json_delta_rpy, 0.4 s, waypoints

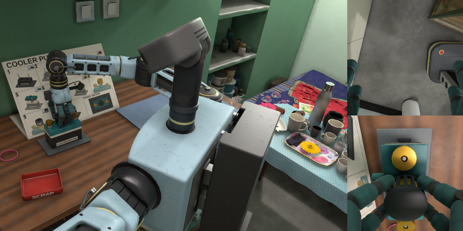R 577 -159 114, 0 0 -100, -92 40 0, 26, tips 20 -20 130, 19 22 130, -19 24 131, -19 -23 131. L 337 472 221, 0 0 -100, 0 -100 0, 112, tips 19 66 131, 19 -66 131, -19 -66 131, -19 66 131. Base. Camera -160 576 811, 32 -78 -55, -89 -44 11

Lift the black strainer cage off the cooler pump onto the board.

{"right": {"position": {"x": -0.9, "y": -4.5, "z": 37.5}, "grip": 0.10, "thumb": {"thumb_x": -1.0, "thumb_y": 14.0, "thumb_z": -5.0}, "index": {"index_x": 1.0, "index_y": -24.0, "index_z": -9.0}, "middle": {"middle_x": 1.0, "middle_y": -27.0, "middle_z": -11.0}, "ring": {"ring_x": 1.0, "ring_y": 26.0, "ring_z": -11.0}}, "left": {"position": {"x": 0.2, "y": -0.1, "z": 0.0}, "rotation": {"roll": 0.1, "pitch": -0.1, "yaw": 0.0}}, "base": {"forward": -0.1, "left": 0.0, "turn_left": 0.0}}
